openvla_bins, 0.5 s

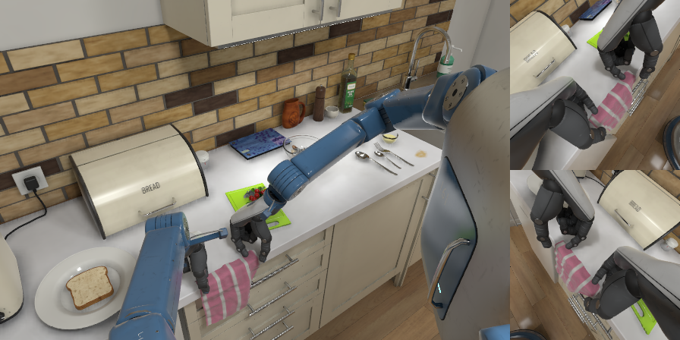R -6 245 1092, 11 92 38, -85 -11 52, 21, tips 21 36 176, 22 94 178, 9 62 105, -14 57 94, -30 55 85. L -138 299 1019, 20 89 41, 17 39 -91, 21, tips 21 -36 176, 22 -95 177, 9 -62 105, -14 -57 94, -31 -56 84. Camera 1765, -2 -82 -58

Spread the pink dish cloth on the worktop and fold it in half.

113 115 146 128 128 128 47 128 128 128 127 130 129 128 128 128 128 128 128 128 128 128 112 116 146 128 128 128 45 128 128 128 127 127 128 128 128 128 128 128 128 128 128 128
